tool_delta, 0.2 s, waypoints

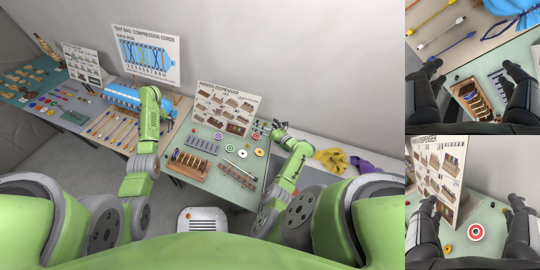R 387 672 507, -33 34 88, 94 11 32, 126, tips 18 -74 147, 18 74 147, -18 74 147, -18 -74 147. L -244 656 482, -5 100 7, 80 0 60, 110, tips 18 63 147, 18 -63 147, -18 -62 147, -18 63 147. Base. Head 0 57. Camera 825, 0 84 54, 100 0 0

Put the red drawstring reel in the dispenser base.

R488500489507494490500t500500500i500500500m500500500r500500500 L500500500500500500501i500500500m500500500r500500500 B500500500 E499500
